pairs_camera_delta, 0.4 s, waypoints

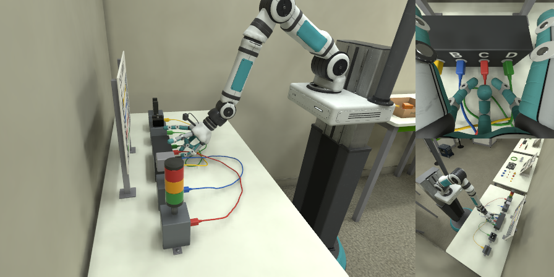R -109 51 1084, -72 68 15, 38 20 90, 96, tips 0 -125 122, 111 -36 130, 13 18 147, 12 -17 93, -21 -7 147. Base. Camera 597, 5 -89 -46

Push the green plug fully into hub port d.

position x=+2 y=-25 z=+2 rotation rx=+0.2 ry=-0.7 rz=+0.2 index index_x=+0 index_y=+0 index_z=+0 middle middle_x=-1 middle_y=+0 middle_z=+0 ring ring_x=+0 ring_y=+0 ring_z=+0 little little_x=+0 little_y=+0 little_z=+0 | base forward=+0 left=+0 turn_left=+0.0
